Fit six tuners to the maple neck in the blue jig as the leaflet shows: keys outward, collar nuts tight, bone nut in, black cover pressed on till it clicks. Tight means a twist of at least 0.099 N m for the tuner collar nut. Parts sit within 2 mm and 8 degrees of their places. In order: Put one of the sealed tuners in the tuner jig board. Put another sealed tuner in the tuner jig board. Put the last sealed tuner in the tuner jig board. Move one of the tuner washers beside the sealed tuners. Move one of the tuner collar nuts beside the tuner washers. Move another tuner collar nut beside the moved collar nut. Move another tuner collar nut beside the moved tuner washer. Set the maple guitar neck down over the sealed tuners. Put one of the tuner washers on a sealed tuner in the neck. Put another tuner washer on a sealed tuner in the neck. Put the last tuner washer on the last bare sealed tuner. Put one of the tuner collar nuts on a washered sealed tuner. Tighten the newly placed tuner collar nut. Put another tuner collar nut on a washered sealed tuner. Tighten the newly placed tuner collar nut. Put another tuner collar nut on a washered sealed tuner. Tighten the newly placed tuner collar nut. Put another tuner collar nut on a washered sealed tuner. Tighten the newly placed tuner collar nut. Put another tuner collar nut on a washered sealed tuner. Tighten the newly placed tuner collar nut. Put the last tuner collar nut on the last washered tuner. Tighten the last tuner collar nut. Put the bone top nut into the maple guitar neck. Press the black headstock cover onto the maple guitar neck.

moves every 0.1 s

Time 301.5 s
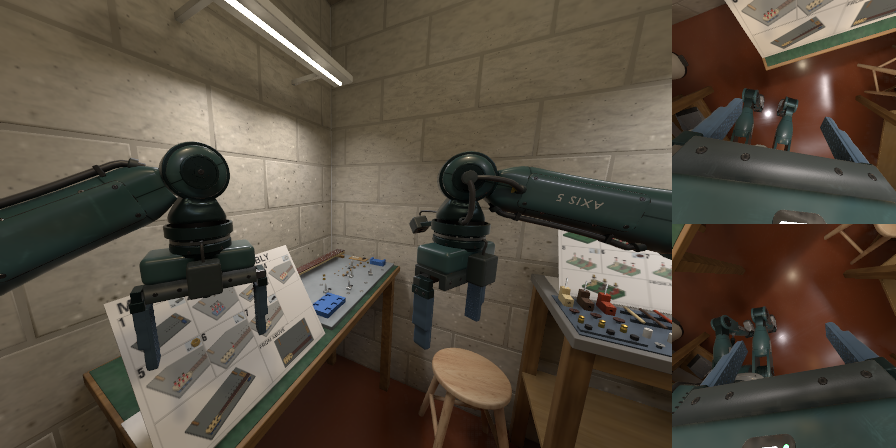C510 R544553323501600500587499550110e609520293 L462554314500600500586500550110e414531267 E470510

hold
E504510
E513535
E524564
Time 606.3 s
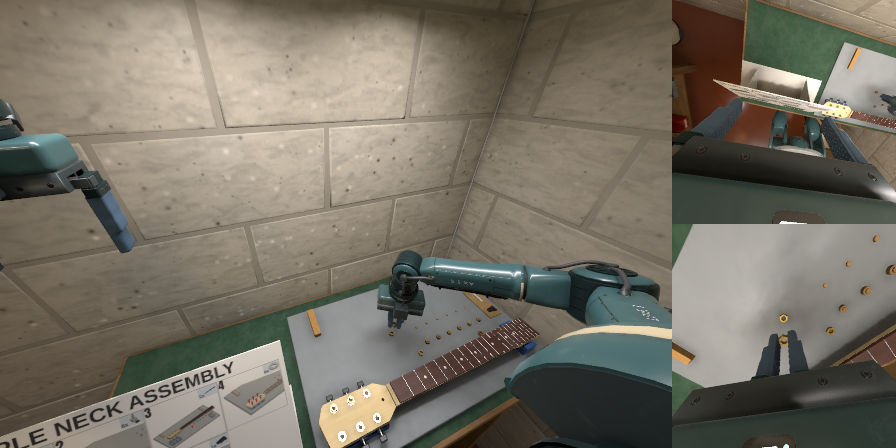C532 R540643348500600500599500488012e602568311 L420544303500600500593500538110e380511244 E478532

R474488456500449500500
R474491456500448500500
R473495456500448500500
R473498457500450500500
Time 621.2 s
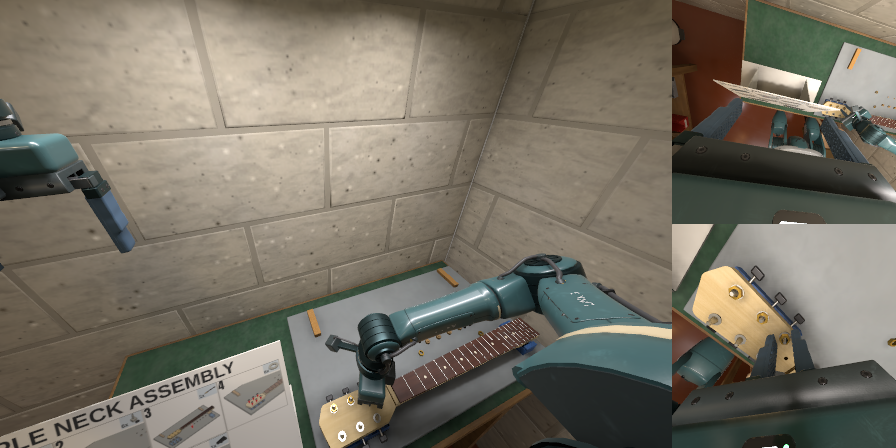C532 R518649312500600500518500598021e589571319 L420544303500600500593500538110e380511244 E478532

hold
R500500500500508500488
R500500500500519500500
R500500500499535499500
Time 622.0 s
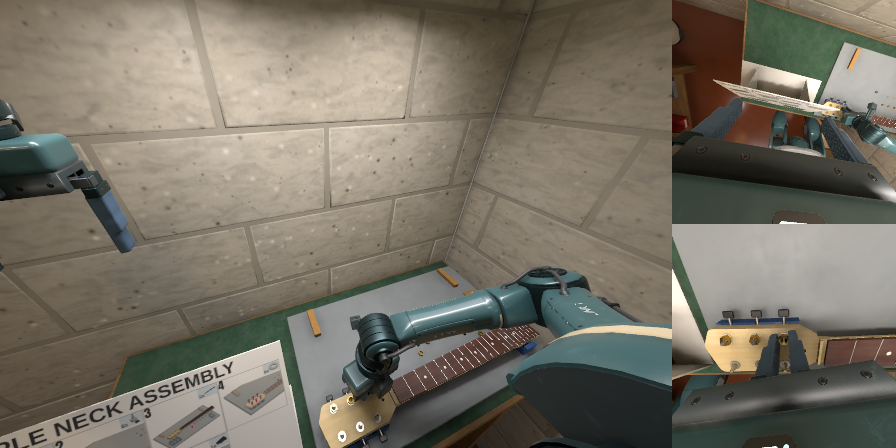C532 R518649312501600500591500542014e590575316 L420544303500600500593500538110e380511244 E478532

R499500500499557500500
R499500500500556501500
R499500500499556501500
R499500500499556500500e501508494
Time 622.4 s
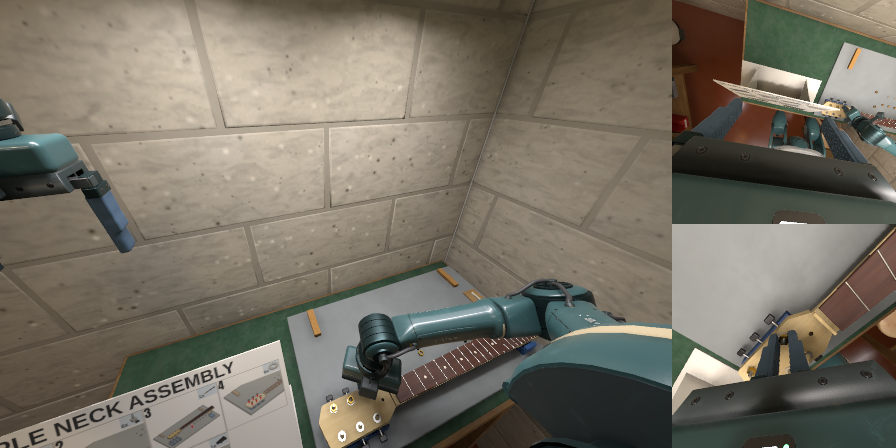C532 R518649312500600500593500463013e591580313 L420544303500600500593500538110e380511244 E478532

R498500500499556500500
R498499500499556500500
R498499500499556501500
R499499500500556501496
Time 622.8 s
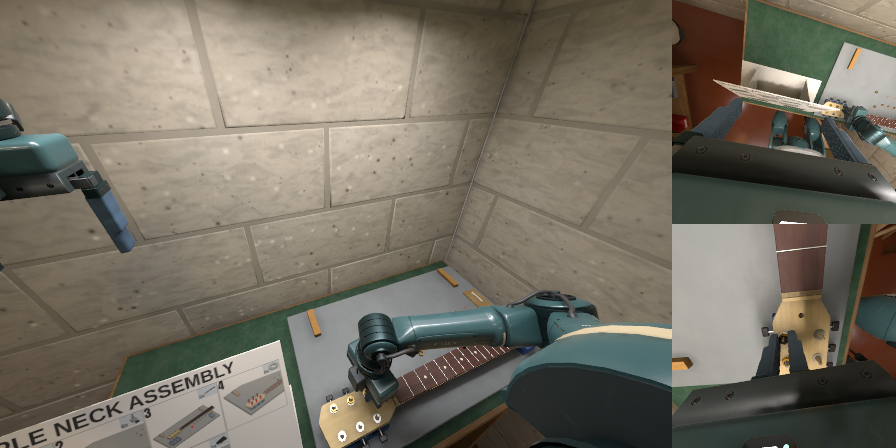C532 R518649312500600500537500407012e592583310 L420544303500600500593500538110e380511244 E478532

R499499500500556500500
R499499500499556500496
R499499500499556501500
R498499500499557501500
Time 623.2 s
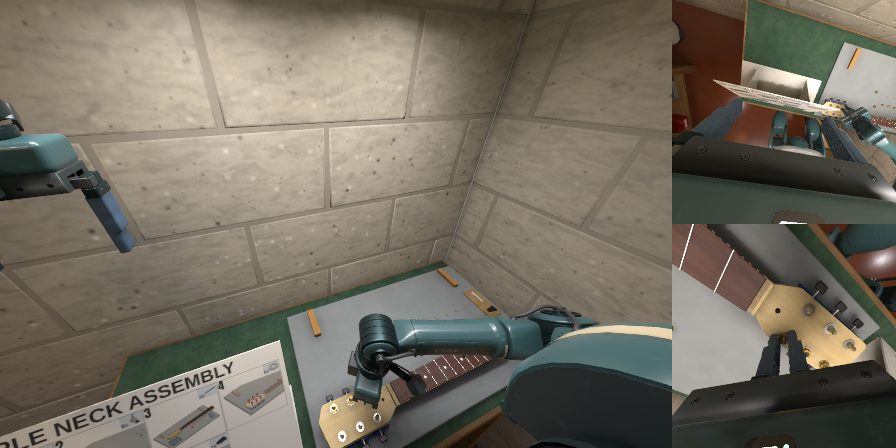C532 R518649312500600500459500409012e592588306 L420544303500600500593500538110e380511244 E478532

R498499500499556501500
R498499500499556501500e499510491
R498499500499556501500
R498498500499556501500
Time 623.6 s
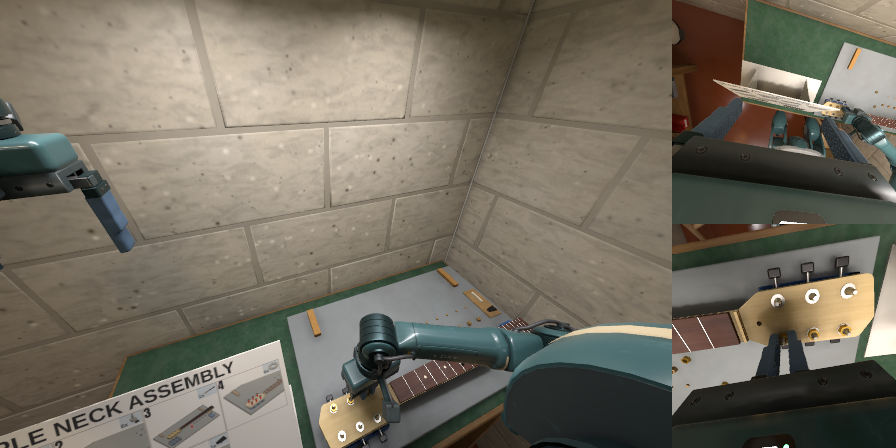C532 R518649312501600500405501468012e592593301 L420544303500600500593500538110e380511244 E478532

R497498500499556501500
R497498500499556501500
R497498500499554501500
R497498500499546502500
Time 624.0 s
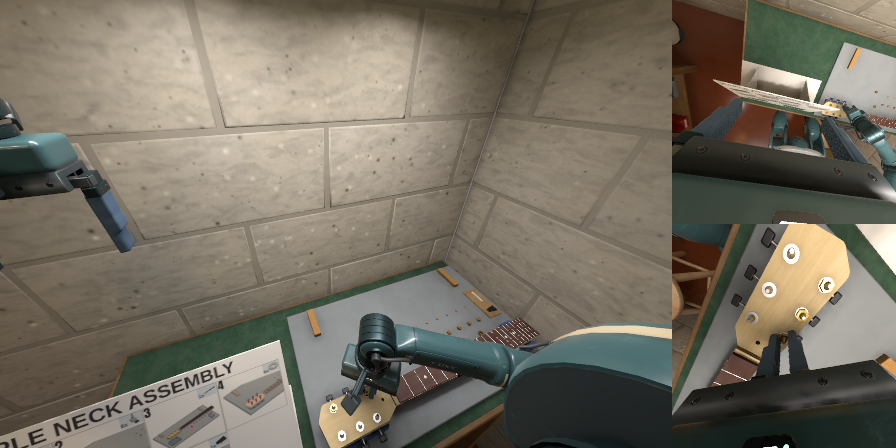C532 R519649312501600500410501544012e590599295 L420544303500600500593500538110e380511244 E478532

R497498500500534502514
R497499501500512501509
R497499501500490501500
R500501500500467500500
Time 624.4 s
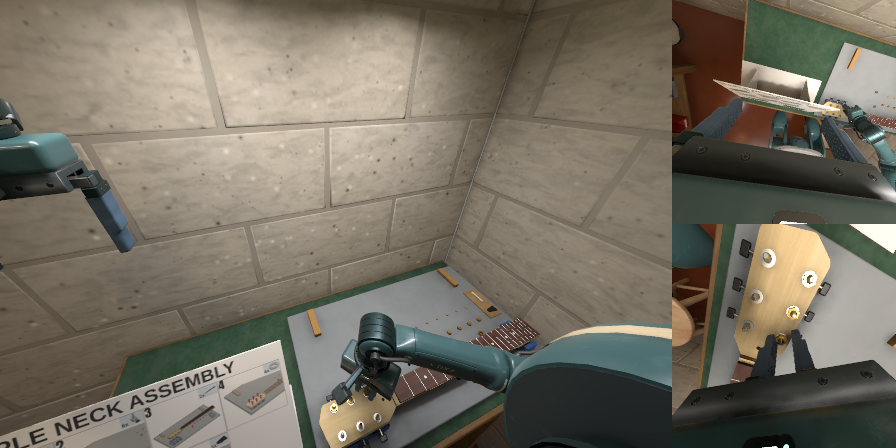C532 R519650308500600500413500550022e591602290 L422545299500600500592500538110e382513240 E478532

R501501500501450500500
R500501500501443500500
R500500499501442500500
R500500499501442500500
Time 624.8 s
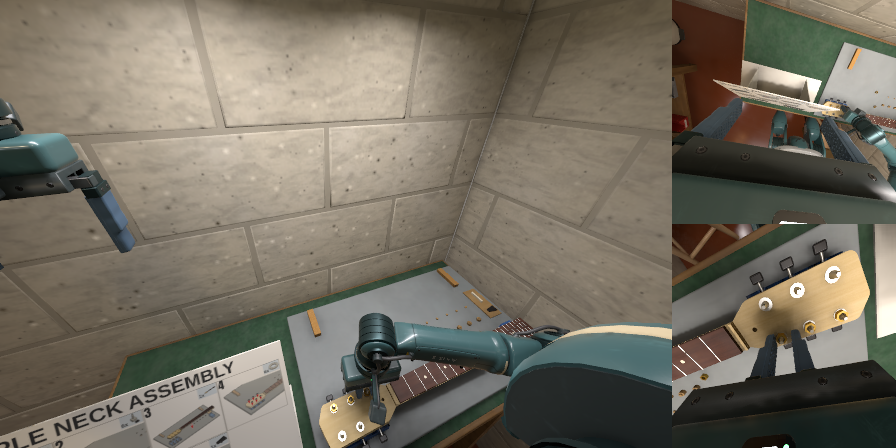C532 R518649312500600500404500472021e591594300 L420544303500600500593500538110e380511244 E478532

R500500499501442500500
R501500500501442500500
R501500500501442500500
R501500500501442500500
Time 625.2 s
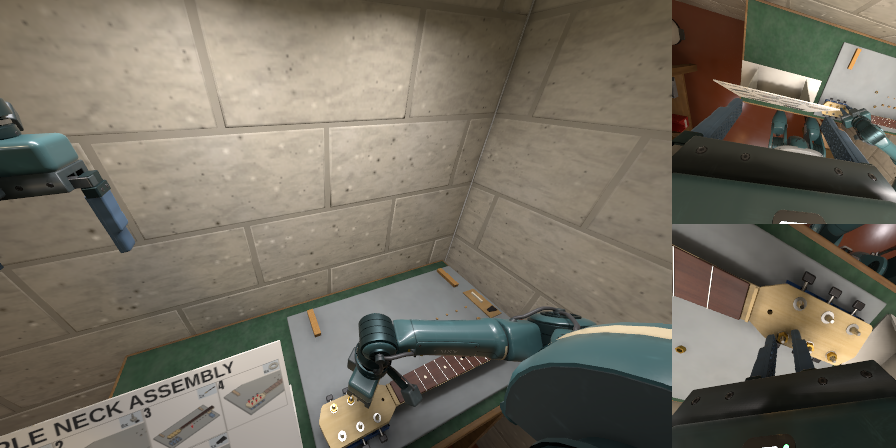C532 R518649312500600500456500410021e592589305 L420544303500600500593500538110e380511244 E478532

R500500499501441500500
R500500499501442500500
R500500500501442500500
R500500500501442500500
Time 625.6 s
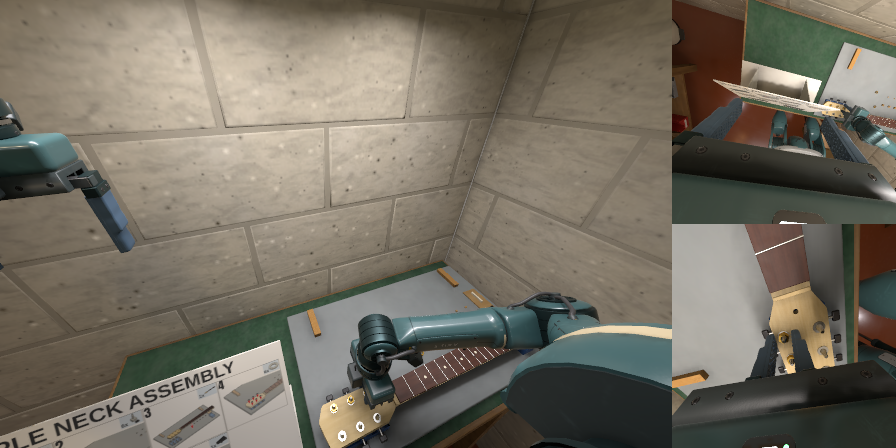C532 R518649312500600500538500407021e592584310 L420544303500600500593500538110e380511244 E478532

R501500500501442500500
R501500500501442500500
R500500500501441500500
R500500500500442500500
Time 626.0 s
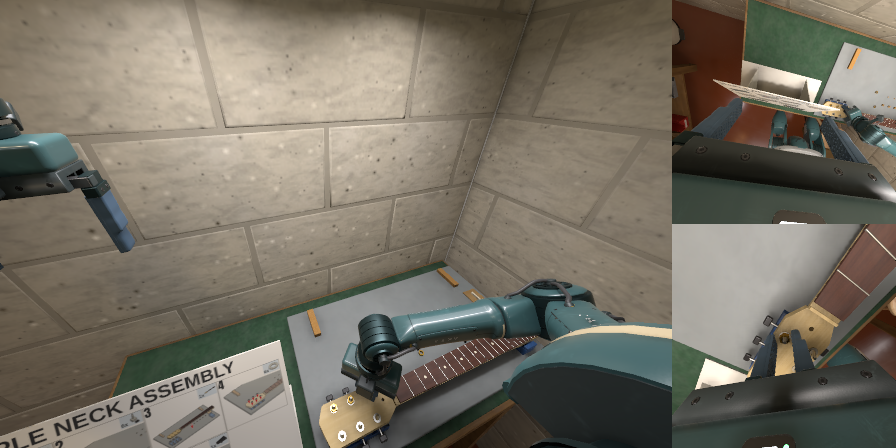C532 R518649312500600500594500466021e591580313 L420544303500600500593500538110e380511244 E478532

R501500500500444500500
R500500500501450500500
R500500500501460500500
R500500500500476500500
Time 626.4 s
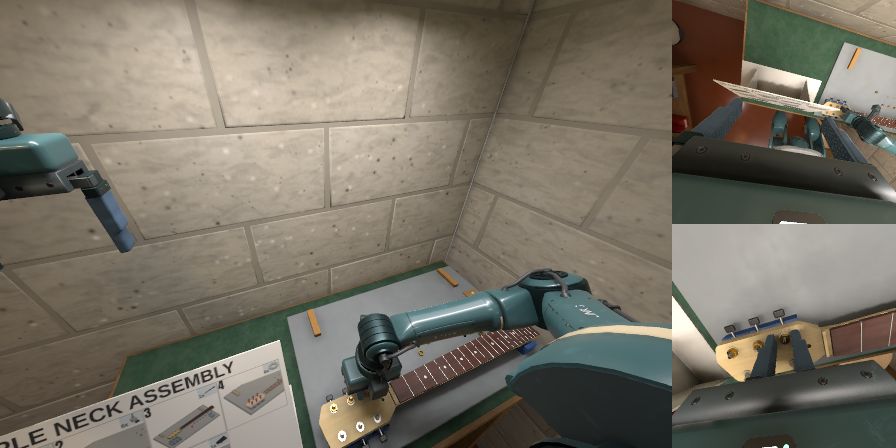C532 R518649312500600500595500531021e590576316 L420544303500600500593500538110e380511244 E478532

hold
hold
hold
R500500500500509500479
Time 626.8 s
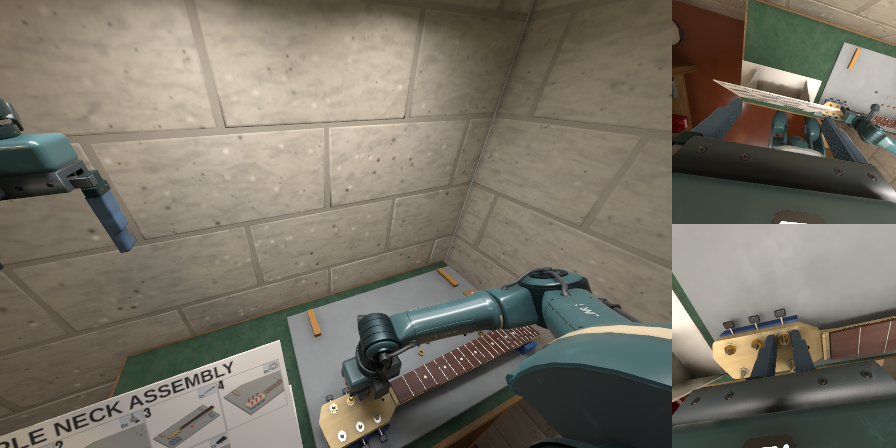C532 R518649312500600500595500533021e590576316 L420544303500600500593500538110e380511244 E478532

R500500500500519500500
R500500500500534500500
R499500499499547500500
R499500500499554500500
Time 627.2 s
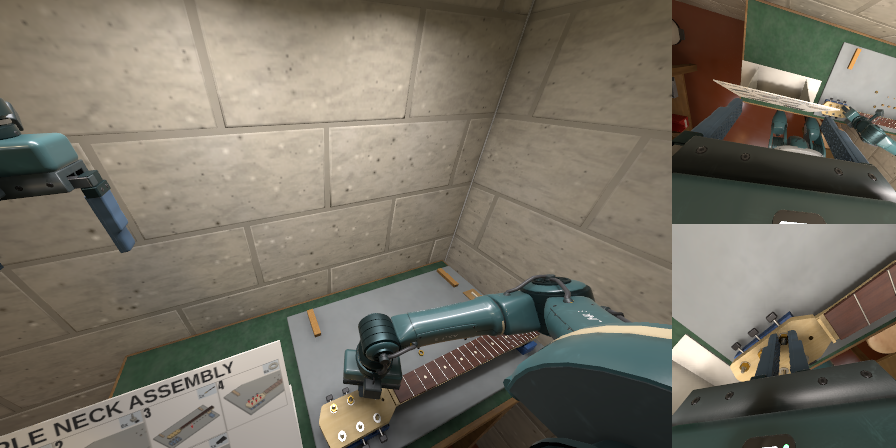C532 R518649312500600500598500479013e591578314 L420544303500600500593500538110e380511244 E478532

R499500500499555500500
R499499500499555500500
R498499500499556500500
R498499500499555500500
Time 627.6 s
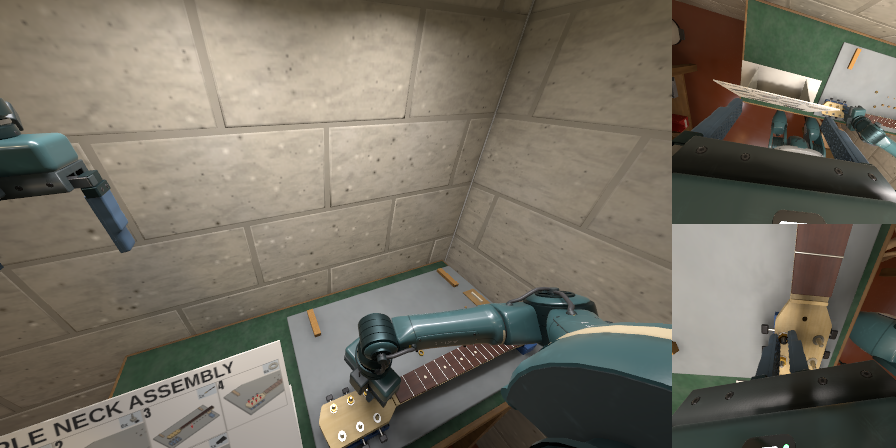C532 R518649312501600499553499416012e591582311 L420544303500600500593500538110e380511244 E478532

R499499500500555500500
R499499500500555501500e501507493
R499499500499555501500
R499499500499556501500
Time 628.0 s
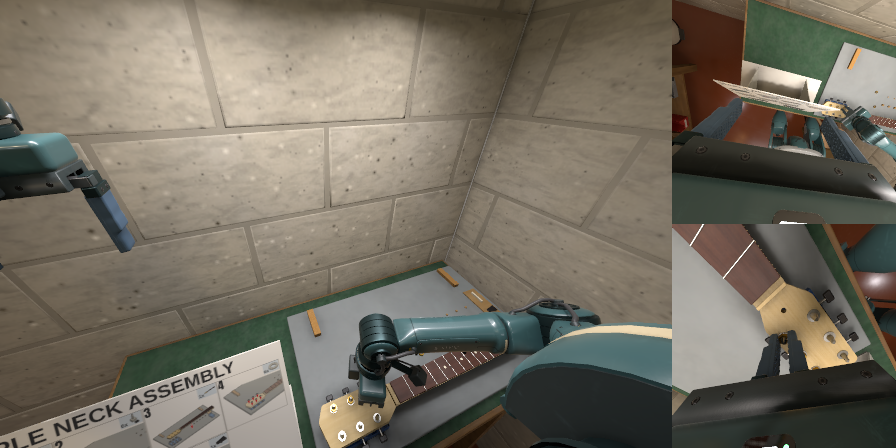C532 R518649312500600500478500403012e592586307 L420544303500600500593500538110e380511244 E478532

R498499500499556500500
R498499500499555500500
R498499500499554501500
R498499500499555501500
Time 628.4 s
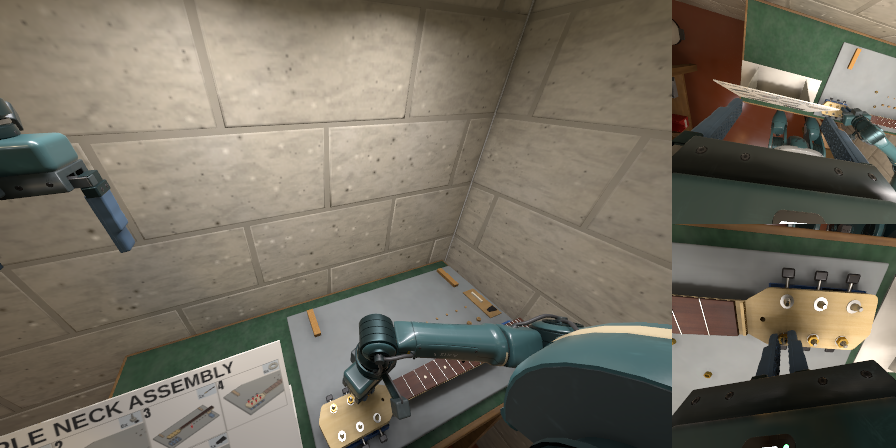C532 R518649312501600500415501448012e592591303 L420544303500600500593500538110e380511244 E478532

R498499500499555501500
R497498500499546501500
R497498500499535501500
R497498500500520501500
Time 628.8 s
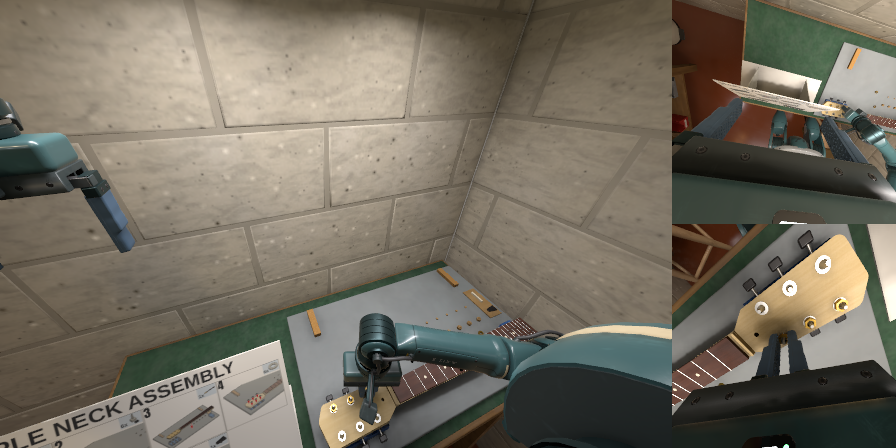C532 R518649312501600500400501505012e591596298 L420544303500600500593500538110e380511244 E478532

hold
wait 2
R500500500500500500500
hold
hold
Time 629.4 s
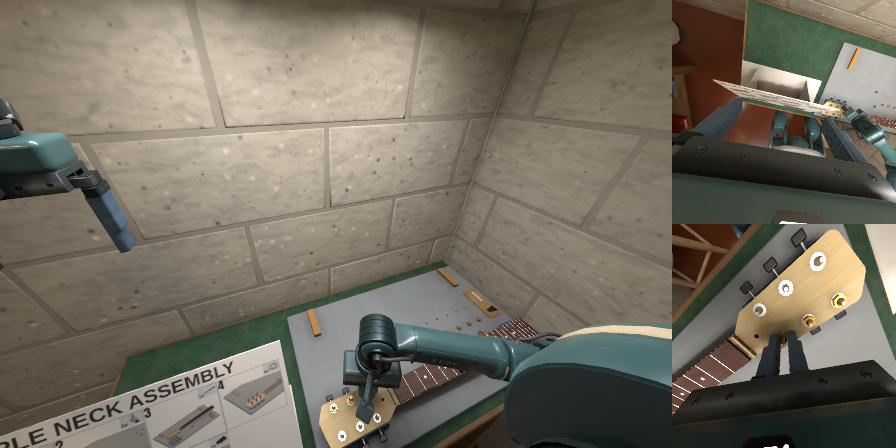C532 R519649312501600500400501508012e591596298 L420544303500600500593500538110e380511244 E478532

hold
R499500500500500500514
R499500500500500500510
R500500500
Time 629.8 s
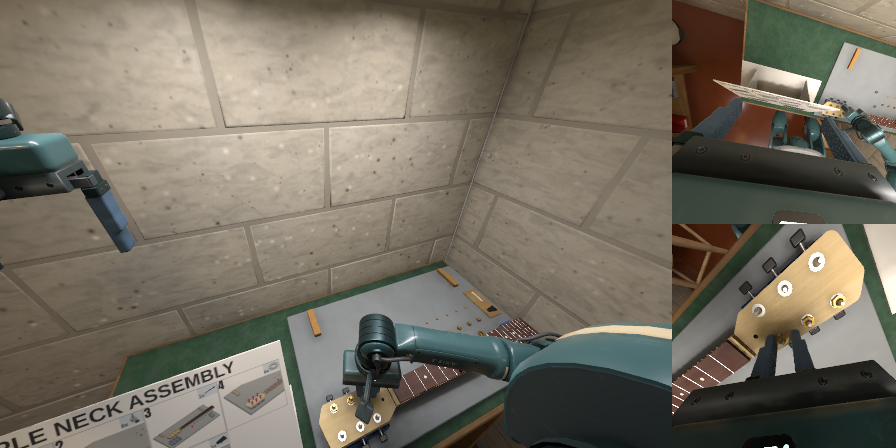C532 R518649312501600500400501508024e591596298 L420544303500600500593500538110e380511244 E478532

hold
hold
hold
R499493500
R499487500500499501500
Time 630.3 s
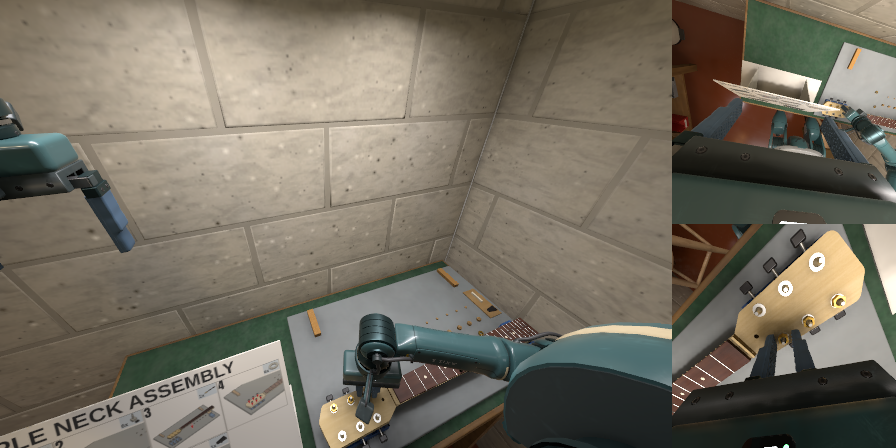C532 R518648312501600500400501508022e591596298 L420544303500600500593500538110e380511244 E478532

R501481502500496501500
R506480504500490500500
R511483508500480500500
R518488511500470500500
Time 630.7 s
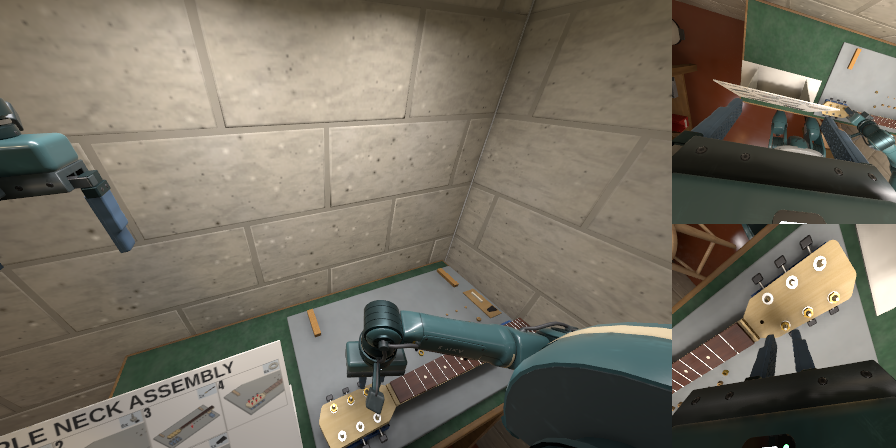C532 R520641314500600500400500493022e593592301 L420544303500600500593500538110e380511244 E478532

R523492514501460500500
R527495516501454500500
R529498518501451500500
R529500519501451500500
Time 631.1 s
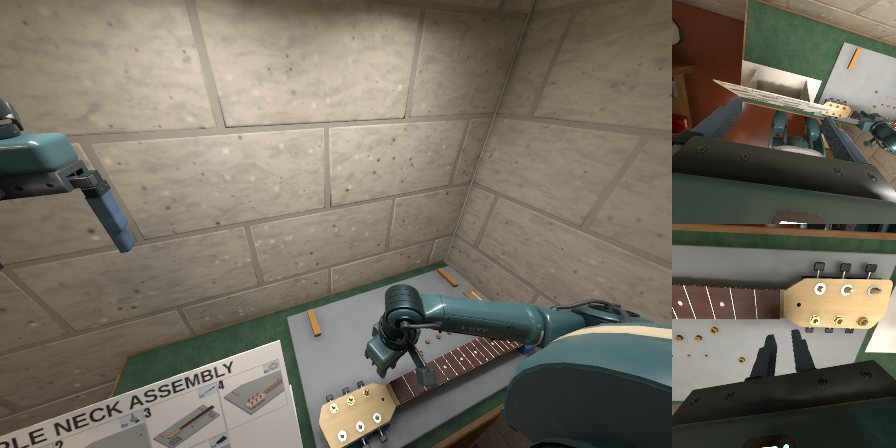C532 R531638320500600500423500436022e603579302 L420544303500600500593500538110e380511244 E478532

R528501518501451500500
R529503518501450499500
R529505518501450500500
R529507519501450500500
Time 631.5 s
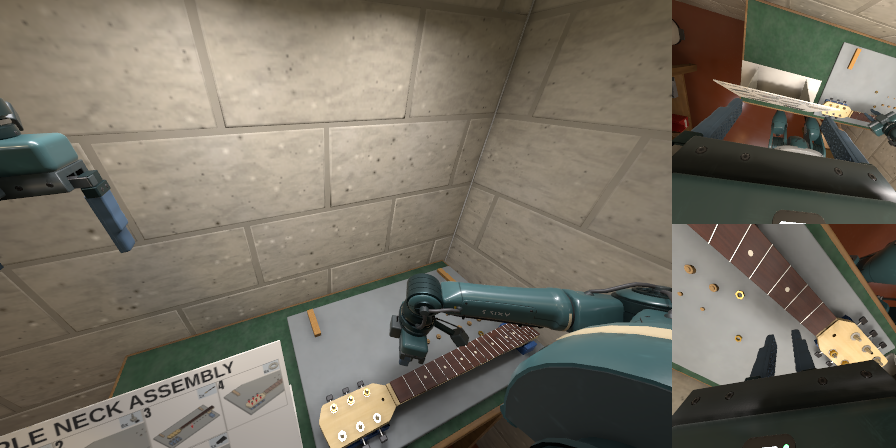C532 R543639328500600500484500401022e611568300 L420544303500600500593500538110e380511244 E478532

R529509518501450500500
R528512518501451500500
R526516516501455500500
R522519514501461499500
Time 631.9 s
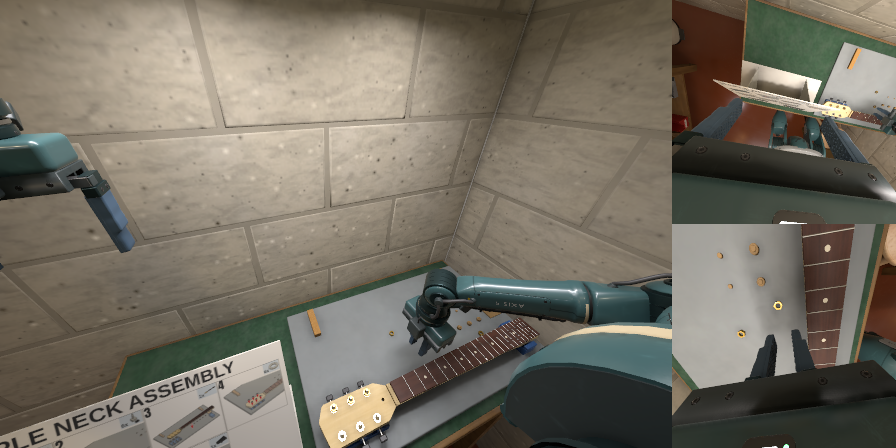C532 R555644335500600500549500413022e614563298 L420544303500600500593500538110e380511244 E478532

R516521510501470499500
R510520507500481500500
R505517503500490500500
R502512501
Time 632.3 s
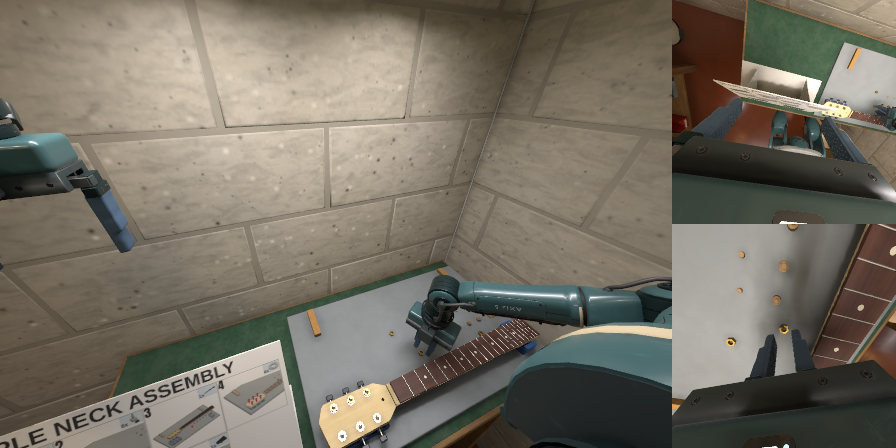C532 R560652338500600500574500433022e613565298 L420544303500600500593500538110e380511244 E478532

hold
hold
hold
R500501500500500500503
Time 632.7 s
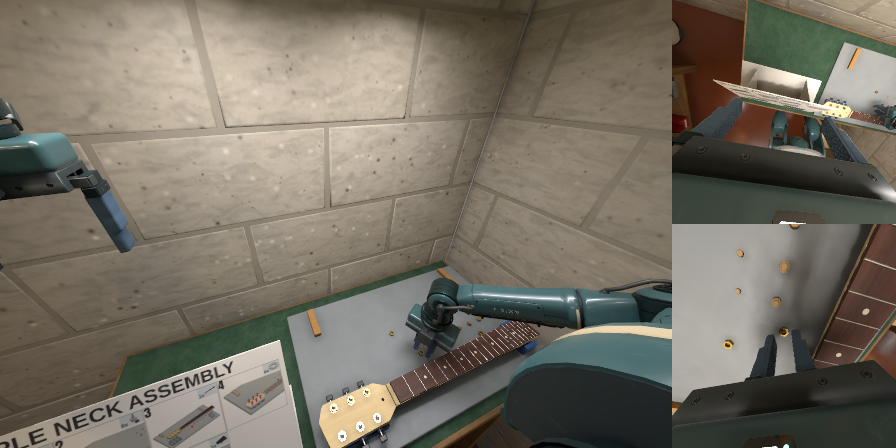C532 R560653338500600500574500433022e613565298 L420544303500600500593500538110e380511244 E478532

R500504501
R500506501500501500497
R500506501
R501506501
